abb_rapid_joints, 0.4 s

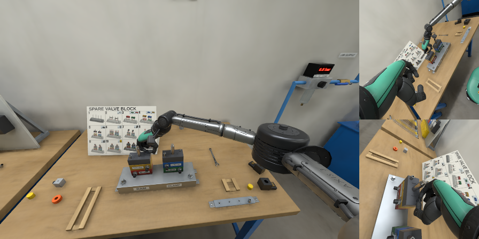R joints 82 15 -89 71 88 -49 -12, 549 84 161, 0 -1 -100, 42 91 -1, 1, tips 17 35 106, 18 60 108, 6 43 74, -10 40 66, -21 39 59. L joints 6 70 54 132 108 -109 10, 271 328 446, 0 0 -100, -86 51 0, 12, tips 17 -28 106, 17 -67 108, 6 -44 74, -10 -40 66, -21 -39 59. Torso joints 320. Base. Camera 115 -10 599, 85 -10 -52, -11 -99 1
T_ROB_R: MoveAbsJ [82.5,15.1,-88.5,70.7,87.7,-49.3,-12.2], vmax, fine, tool0;
T_ROB_R: g_MoveTo 1.4;
T_ROB_R: Set_thumb [17.2,34.9,106.3];
T_ROB_R: Set_index [18.3,59.5,107.9];
T_ROB_R: Set_middle [6.0,43.2,74.0];
T_ROB_R: Set_ring [-10.1,40.0,66.1];
T_ROB_R: Set_little [-21.0,39.3,59.1];
T_ROB_L: MoveAbsJ [6.3,69.7,54.1,131.5,107.8,-109.0,9.6], vmax, fine, tool0;
T_ROB_L: g_MoveTo 12.2;
T_ROB_L: Set_thumb [17.2,-27.9,106.2];
T_ROB_L: Set_index [17.2,-66.6,108.0];
T_ROB_L: Set_middle [6.3,-43.5,74.0];
T_ROB_L: Set_ring [-9.8,-40.2,65.7];
T_ROB_L: Set_little [-21.0,-38.7,59.3];
Set_torso [319.5];
Set_base [0.0,0.0,0.0];

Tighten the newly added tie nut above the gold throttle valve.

T_ROB_R: MoveAbsJ [83.0,15.9,-91.3,80.9,59.3,-54.0,38.0], vmax, fine, tool0;
T_ROB_R: g_MoveTo 0.0;
T_ROB_R: Set_thumb [20.2,52.2,95.9];
T_ROB_R: Set_index [22.3,41.5,97.4];
T_ROB_R: Set_middle [6.0,43.2,71.0];
T_ROB_R: Set_ring [-10.0,40.0,63.1];
T_ROB_R: Set_little [-21.0,39.3,56.2];
T_ROB_L: MoveAbsJ [6.1,69.2,54.1,131.8,107.6,-109.1,9.5], vmax, fine, tool0;
T_ROB_L: g_MoveTo 12.3;
T_ROB_L: Set_thumb [17.1,-27.8,106.2];
T_ROB_L: Set_index [17.1,-66.3,108.0];
T_ROB_L: Set_middle [6.0,-43.7,74.6];
T_ROB_L: Set_ring [-10.0,-40.0,65.3];
T_ROB_L: Set_little [-20.7,-38.8,59.3];
Set_torso [321.4];
